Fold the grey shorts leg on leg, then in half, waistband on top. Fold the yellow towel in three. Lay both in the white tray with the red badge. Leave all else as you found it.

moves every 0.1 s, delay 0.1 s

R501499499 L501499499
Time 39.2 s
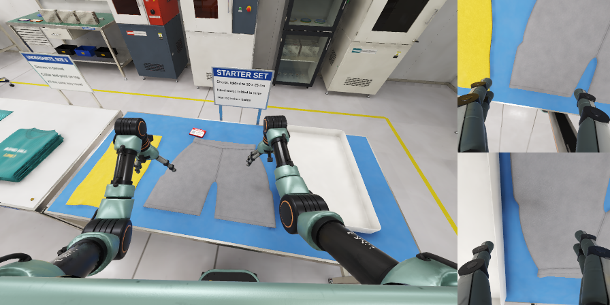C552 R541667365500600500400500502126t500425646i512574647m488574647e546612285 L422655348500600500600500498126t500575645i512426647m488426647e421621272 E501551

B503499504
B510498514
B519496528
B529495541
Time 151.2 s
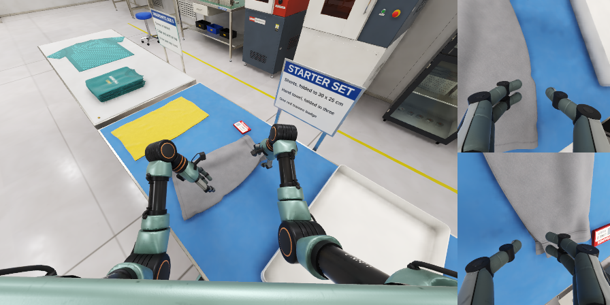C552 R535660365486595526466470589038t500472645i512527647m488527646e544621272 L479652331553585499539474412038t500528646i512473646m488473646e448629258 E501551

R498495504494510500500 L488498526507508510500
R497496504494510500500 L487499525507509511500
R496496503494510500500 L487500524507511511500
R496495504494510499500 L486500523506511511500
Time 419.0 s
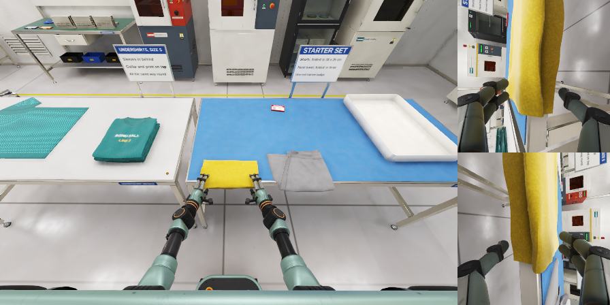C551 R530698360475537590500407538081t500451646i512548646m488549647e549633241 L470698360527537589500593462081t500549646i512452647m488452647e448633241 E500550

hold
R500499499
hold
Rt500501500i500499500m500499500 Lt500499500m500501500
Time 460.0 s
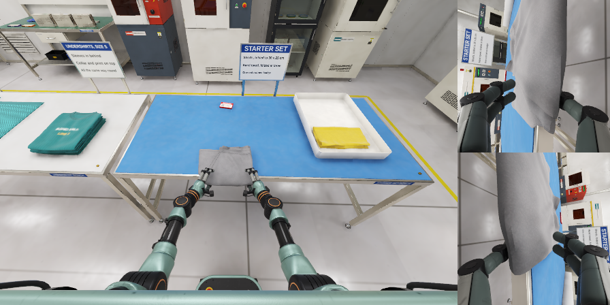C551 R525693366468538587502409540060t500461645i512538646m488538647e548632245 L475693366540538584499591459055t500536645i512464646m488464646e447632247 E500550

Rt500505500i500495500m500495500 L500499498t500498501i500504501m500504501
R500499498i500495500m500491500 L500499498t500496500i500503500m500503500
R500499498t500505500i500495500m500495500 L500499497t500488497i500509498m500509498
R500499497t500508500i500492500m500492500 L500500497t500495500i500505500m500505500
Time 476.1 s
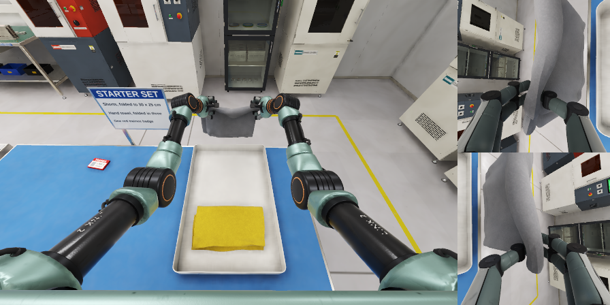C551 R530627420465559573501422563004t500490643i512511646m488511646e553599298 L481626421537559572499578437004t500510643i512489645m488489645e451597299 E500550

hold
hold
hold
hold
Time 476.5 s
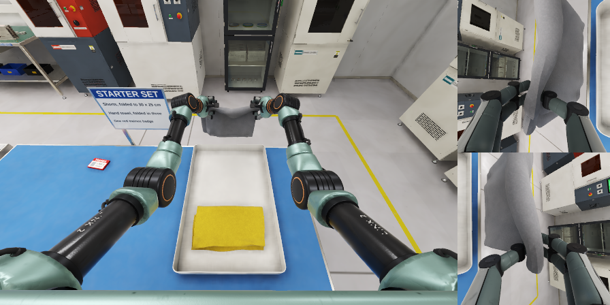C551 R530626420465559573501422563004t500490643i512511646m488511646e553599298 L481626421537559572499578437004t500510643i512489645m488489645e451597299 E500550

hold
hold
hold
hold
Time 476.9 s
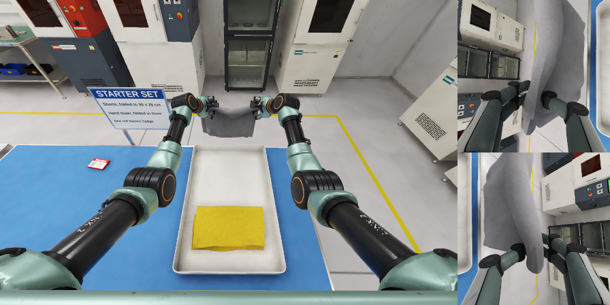C551 R530626420465559573501422563004t500490643i512511646m488511646e553599298 L481626421537559572499578437004t500510643i512489645m488489645e451597299 E500550

hold
hold
hold
hold
R500502497 L500502497
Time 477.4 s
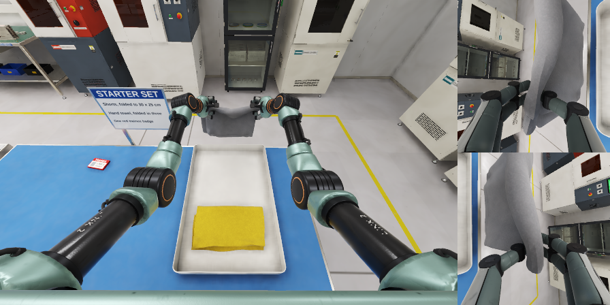C551 R530626420465559573501422563004t500490643i512511646m488511646e553599298 L481626421537559572499578437004t500510643i512489645m488489645e451597299 E500550

R500506497 L500506496
R500508496 L500509496
R500508496 L500509496
R500509495 L499509495
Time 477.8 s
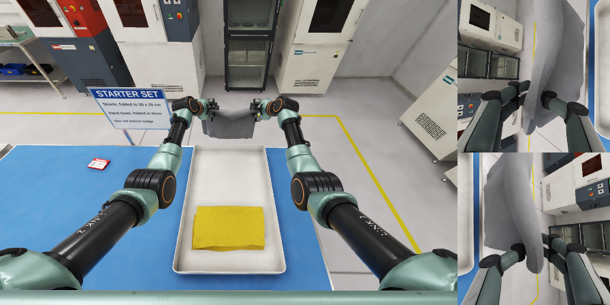C551 R530630420465559573501422563004t500490643i512511646m488511646e553600297 L481630420537559572499578437004t500510643i512489645m488489645e451598298 E500550

R500510494 L499508494
R500509493 L500508494
R500509493 L500510493
R500509492 L500510492
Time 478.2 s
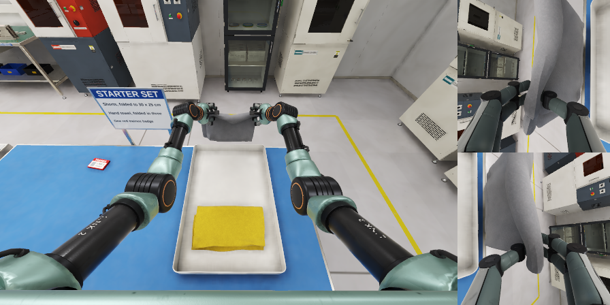C551 R530635418465559573501422563004t500490643i512511646m488511646e553602295 L481635419537559572499578437004t500510643i512489645m488489645e451600297 E500550

R499509491 L500509491500500500500
R499509489500500500500 L500509489499500500500
R500510488499500500500 L500509487
R500510486 L500510486
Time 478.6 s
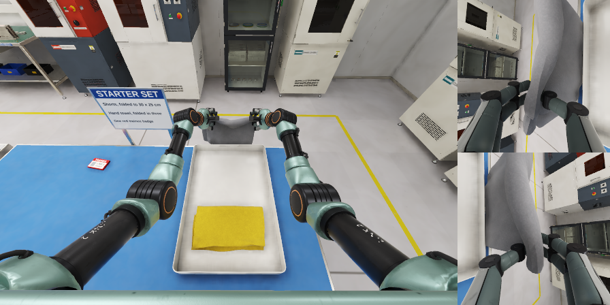C551 R530640414465559573501423564004t500490643i512511646m488511646e553607291 L481640415537559572499577436004t500510643i512489645m488489645e451605293 E500550

R500509485 L500509485499500500500
R500508485499500500500 L500508485
R500508485 L500508485499500500500
R499508484499500500500 L500508484
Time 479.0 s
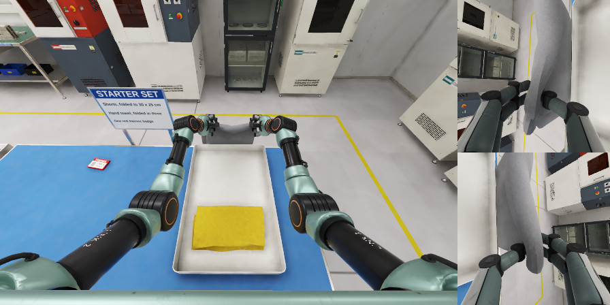C551 R530645408465560572501424565004t500490643i512511646m488511646e552612286 L481645409537561571499576435004t500510643i512489645m488489645e452611288 E500550

R499507483498500500500 L500507484499500499500
R500506483498500500500 L499507483498501499500
R500507483498500500500 L499507482497501499500
R500508482498500500500 L499508482
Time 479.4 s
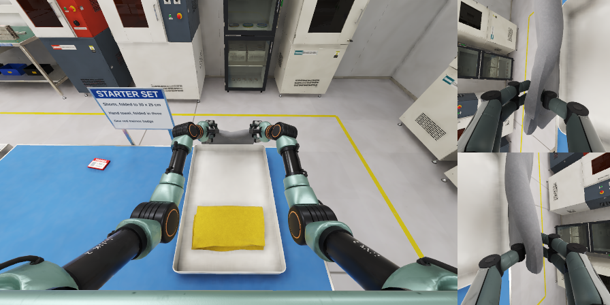C551 R529648402465562570501426567004t500490643i512511646m488511646e552617281 L481649402538562569499574433004t500510643i512489645m488489645e452615282 E500550

R500507482498500500500 L500507482498501500500
R500507482498500500500 L500507481498501499500
R500507482498500500500 L500507482498501499500
R499508481498499500500 L500508482498501499500
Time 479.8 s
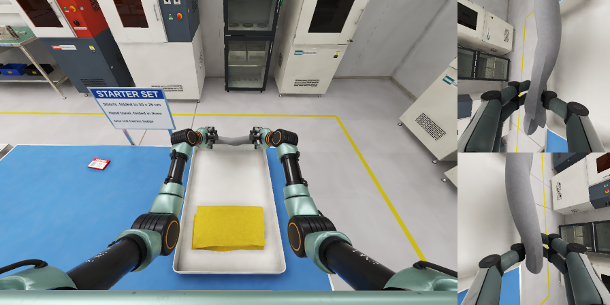C551 R529652394465565568501428569004t500490643i512511646m488511646e551621275 L481652395539564566499572431004t500510643i512489645m488489645e452620276 E500550

R499508481498499500500 L500507482498502498500t500483491
R500507481498500500500 L499508481498502498500
R500507481498500500500 L499508481498502498500
R500507482498500500500 L500507481498502499500
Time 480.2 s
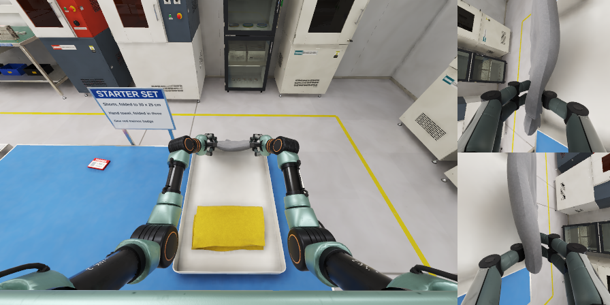C551 R529656387465566566501430571004t500490644i512511646m488511646e551624270 L481656388542565564499570429004t500510643i512489645m488489645e452622272 E500550

R500508482498500500500 L500507481498502499500
R500508482498500500500 L500509482498501498500
R500508482498500500500 L499509483498501498500m500513495
R499509482498500501500 L499509483498501499500
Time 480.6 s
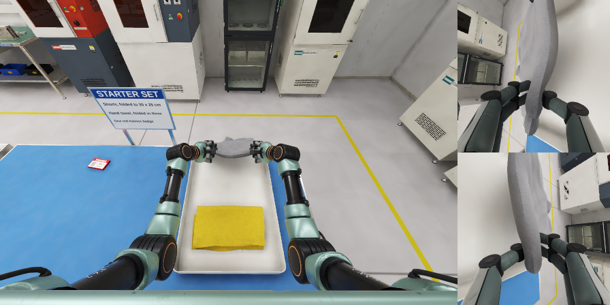C551 R529660379465569564500432573004t500490644i512511646m488511646e550628262 L481661380545566560499568427004t500510643i512489645m488489645e451626265 E500550

R499510483498500501500 L499509483498501499500
R500510483 L500510483
R500510484499500500500 L500510483499501500500
R500509484498500500500 L500510483498501499500
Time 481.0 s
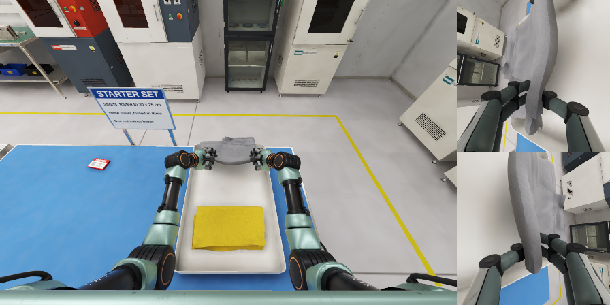C551 R529665373465570562501434575004t500490644i512511646m488511646e550630256 L481666373546567558499566425004t500510643i512489645m488489645e451629259 E500550

R500509484 L500509484
R500510484499500500500 L499510485499501499500
R500510485499500500500 L500509485499501499500
R500510485498500500500 L499510485498500500500
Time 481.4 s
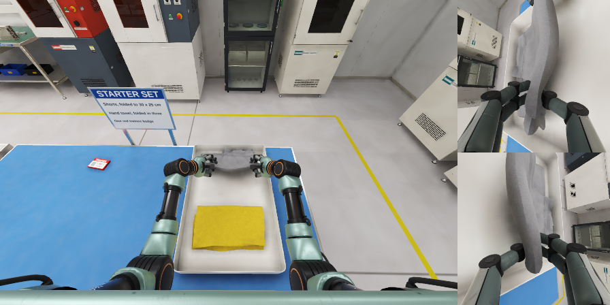C551 R529670366465571561501436577004t500490644i512511646m488511646e550631251 L481670367548567556499564424004t500510643i512489645m488489645e450630254 E500550

R500509486 L500509486498500500500
R500509486498500500500 L500509486498501499500
R500508487 L500509486498501499500
R500509487498500500500 L499509487
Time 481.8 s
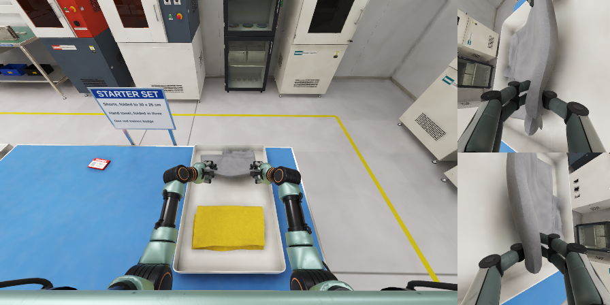C551 R529674361465573559501438578004t500490644i512511646m488511646e550632246 L480675361549569554499562422004t500510643i512489645m488490645e450631250 E500550

R500509487 L500508487499500500500
R500508487498500500500 L500508487498500500500
R500507487 L500508488
R500507488499500500500 L500507488498500499500
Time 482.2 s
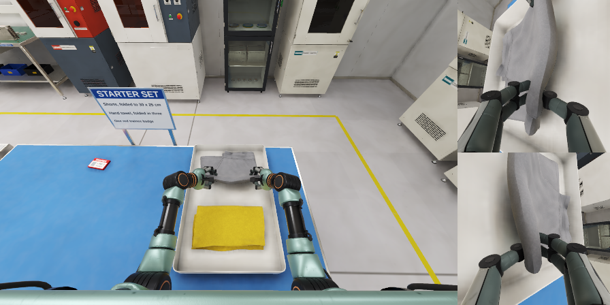C551 R529678356465574557501440580004t500490644i512511645m488511646e550633243 L480678357549570553499561420004t500510643i512489645m488490645e450632247 E500550

R499507489499500500500 L500507488
R499506489498500500500 L500506489499501500500
R500506489 L500506489
R500505490499500500500 L500505490498500500500
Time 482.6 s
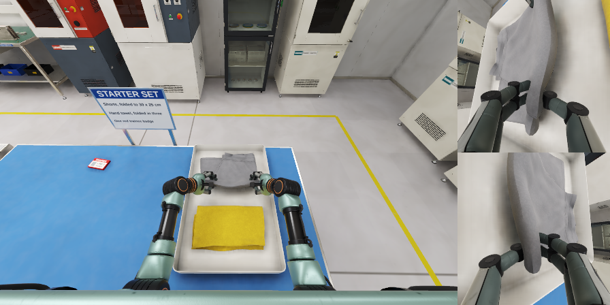C551 R529682351465576555501441581004t500489644i512511645m488511645e549633239 L480682352549571551499559419004t500510643i512489645m488490645e450633243 E500550

R500505491499500500500 L500505491
R500505491 L500504491499500500500
R500504492499500500500 L500503492499500500500
R500501495 L500501495
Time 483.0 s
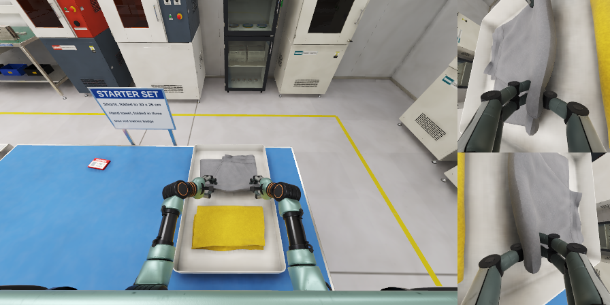C551 R529684348465576554501442582004t500489644i512511645m488511645e549633237 L480684349549572550499557418004t500510643i512489645m488490645e450633241 E500550

Ri500486494
hold
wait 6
R500500498 L500500499
R500501497 L500501498
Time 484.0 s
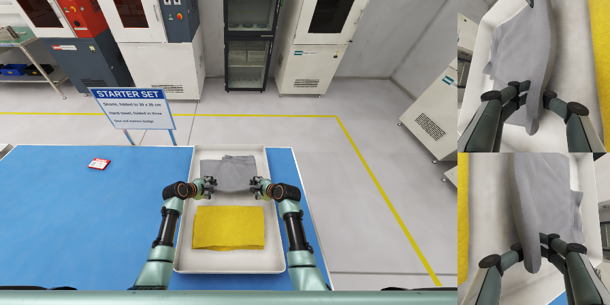C551 R529684347465576554501443582004t500489644i512511645m488511645e549633236 L480685348549572549499557418004t500510643i512489645m488490645e450633240 E500550

R500502496 L499502496
R500503495 L499503495
R500504495 L500503495
R500504495 L501504495
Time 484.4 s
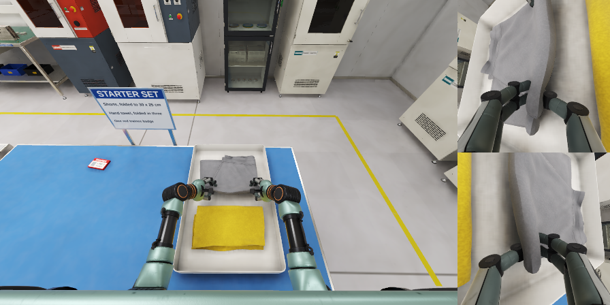C551 R529686346465576554501443582004t500489644i512511645m488511645e549633235 L480686347549572549499557418004t500510643i512489645m488490645e450633239 E500550

R500503496 L500504496
R500503496 L500503496
R500502496 L500502496
R500501497
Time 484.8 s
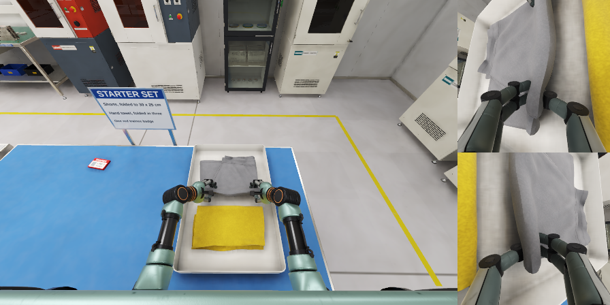C551 R529688345465576554501443582004t500489644i512511645m488511645e549633234 L480688345549572549499557418004t500510643i512489645m488490645e450633238 E500550

hold
hold
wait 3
R500500500
hold
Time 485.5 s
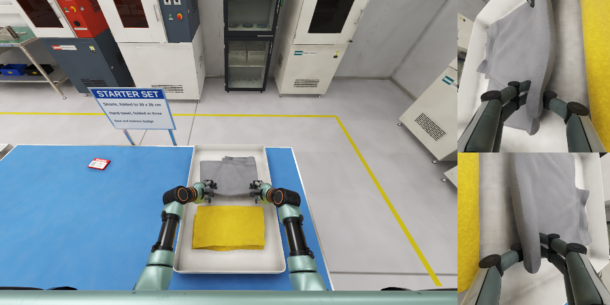C551 R529688344465576554501443582004t500489644i512511645m488511645e549633234 L480688345549572549499557418004t500510643i512490645m488490645e450633238 E500550

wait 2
Rt500515493i500488495m500488495 Lt500485493i500512495m500511496
R500498499t500514494i500490496m500489496 Lt500486493i500511495m500510496
Rt500509496i500493497m500493497 Lt500490496i500508497m500507498
R500499498499500500500t500500499i500501500m500501500 Lt500501500i500499500m500499500
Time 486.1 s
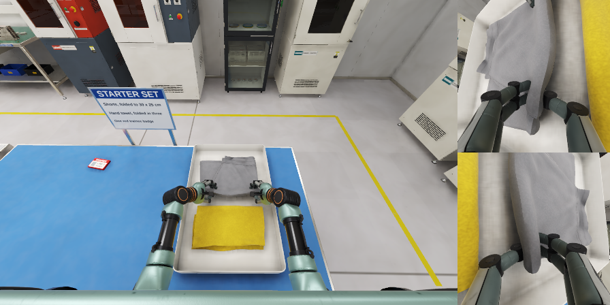C551 R529688345465576554501443582005t500489644i512511645m488511646e549633234 L480688345549572549499557418005t500511644i512490645m488489645e450633238 E500550

R500499498t500491501i500508501m500508501 L500498498t500509501i500492501m500492501
R500498499t500492501i500506501m500506501 Lt500508501m500493501
R499498499t500487502i500512501m500512501 L500498498499500501500t500513501i500488501m500487501
R499498498499500500500t500493501i500505500m500505500 Lt500507501i500494501m500494501
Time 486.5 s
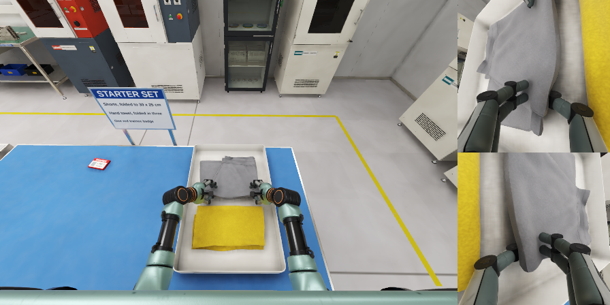C551 R529688344465577553501443582021t500480645i512518647m488518647e549633234 L480688345549572549499556417022t500520645i512482646m488482646e450633238 E500550

R500498498t500491500i500509500m500509500 Lt500509500i500491500m500491500
Rt500495500 Lt500505500m500495500
Lt500503500
Rt500499500 Li500498500
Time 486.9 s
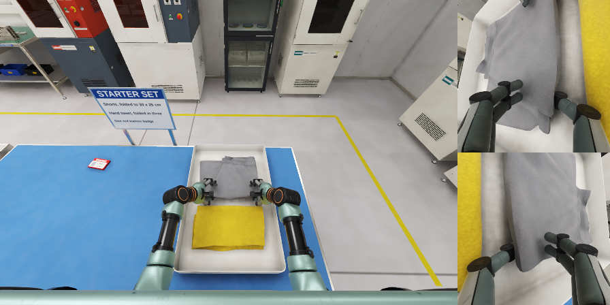C551 R529688344465577553501444583038t500472646i512527647m488527647e549633234 L480688345549573549499556417038t500528645i512473646m488473646e450633238 E500550

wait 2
R500499497 L500499496
R500498494499500499500 L500498494499500499500
R500497492 L500498492
R500497492499500500500 L499497492498500500500
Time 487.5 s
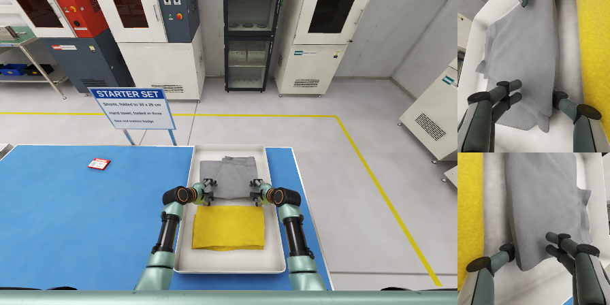C551 R529687343465578552501445583038t500472646i512527647m488527647e549633233 L480688344549573548499556417038t500528646i512473646m488473646e450633237 E500550

R499497491499500501500 L500496491498500500500
R500495492499499501500 L500495491499500499500
R500494492498499501500 L500494492499501499500
R500492493499499501500 L500493493499501499500
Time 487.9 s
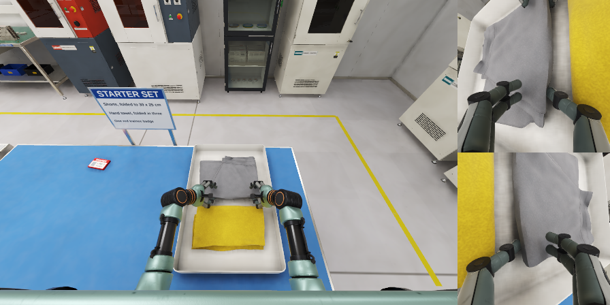C551 R529686340465578551501446584038t500472646i512527647m488527647e548633231 L480686340549573547499554416038t500528646i512473646m488473646e450633234 E500550

R500490494 L500491494499501498500
R500489495500499501500 L500489495500502498500
R500489497 L499488497500501498500
R500488498500500501500 L500487498500501498500
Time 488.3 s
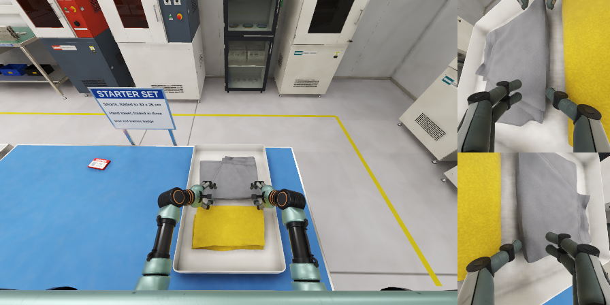C551 R529682337463578549500447585038t500472646i512527647m488527647e549633229 L480682338552573545499553415038t500528646i512473646m488473646e449633232 E500550

R500488499500500501500 L500488499
R500488499500499501500 L500488499500501499500
R500489499500499501500 L500488499
R500488500 L500488500
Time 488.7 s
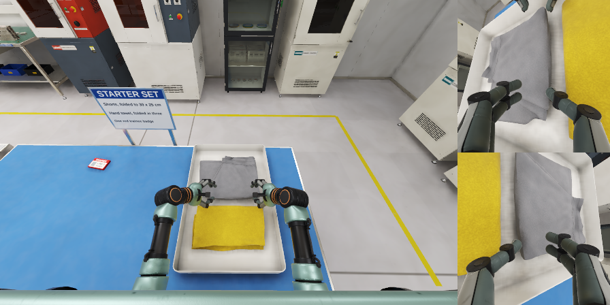C551 R529677337461578549500447585038t500472646i512527647m488527647e549633229 L480677338554572544499553415038t500528646i512473646m488473646e449633232 E500550

R500489500500499501500 L500489500500500499500
R500490501 L500490500
R500490501500500501500 L500491500
R500491501500500501500 L500491501
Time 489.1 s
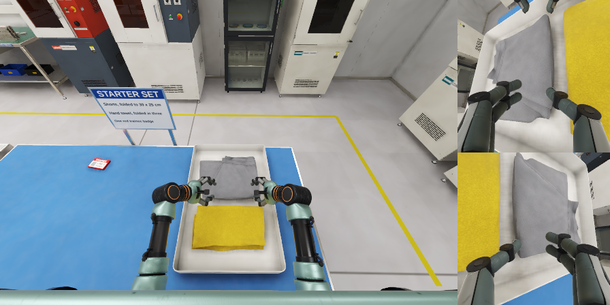C551 R529673338460578549500447585038t500472646i512527647m488527647e550633230 L480673338555571544499553415038t500528646i512473646m488473646e449633233 E500550

R500493500 L500492501
R500493500500499501500 L500493501
hold
R500498500
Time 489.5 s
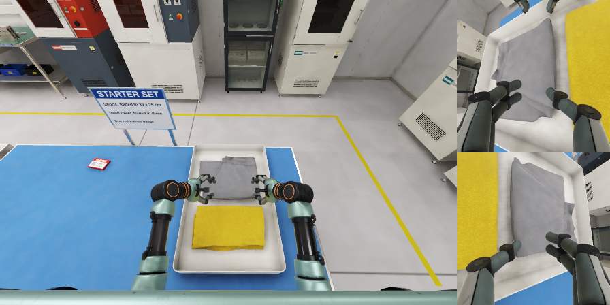C551 R529670338459577548501447585038t500472646i512527647m488527647e551633231 L480670339555571544499553415038t500528646i512473646m488473646e449633234 E500550

L500499499
hold
Lt500502500i500498500m500497500
R501496499 L499499501498499500500
R501493499 L498500504497498500500t500504500i500496500m500496500
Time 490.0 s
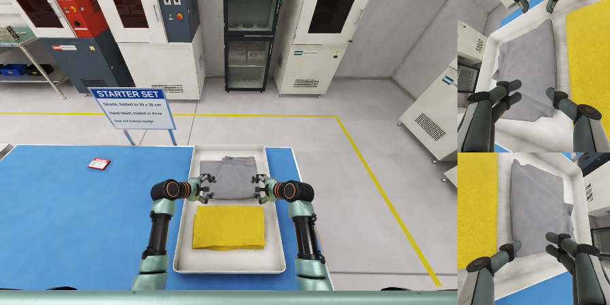C551 R529669338458577548501447585038t500472646i512527647m488527647e551633231 L480670339555572543500552414041t500529646i512472646m488471646e449633234 E500550

R502492500 L497501506496497500500m500497500
R502491500 L497501507494496499500t500504500i500496500m500496500
R503489500501501500500 L496499508494495500500t500504500i500496500
R503488500 L495499509494494500500t500504500i500496500m500496500
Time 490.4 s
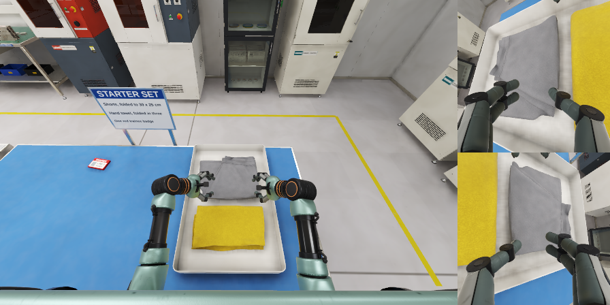C551 R530666338459577549501447585038t500472646i512527647m488527647e552634231 L478671342552575541505545411049t500534645i512468646m488468646e448633239 E500550

R503487500 L495499510493493500500t500504500i500496500m500496500
R504486500 L494499511492493500500t500504500i500496500m500496500
R504486500501500499500 L494499511492493500500t500504500i500496500m500496500
R504486501 L493498512492492501500t500504500i500496500m500496500
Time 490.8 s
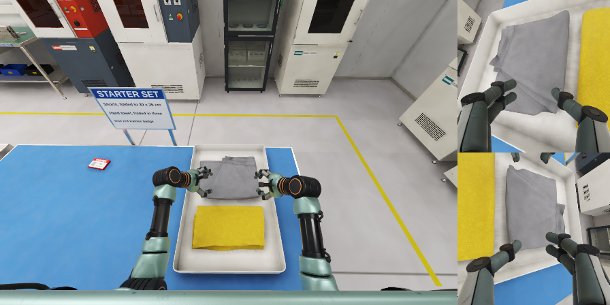C551 R531660339459577550501446584038t500472646i512527647m488527647e553634232 L476671347548579537515535407058t500538645i512463646m488464646e447632246 E500550

R505486501 L492496513491491501500t500504500i500496500m500495500
R506486500 L491496513491490501500t500504500i500496500
R506486501501501500500 L490495513492490501500t500504500i500495500m500496500
R506486501 L490494513492489501500t500504500m500496500
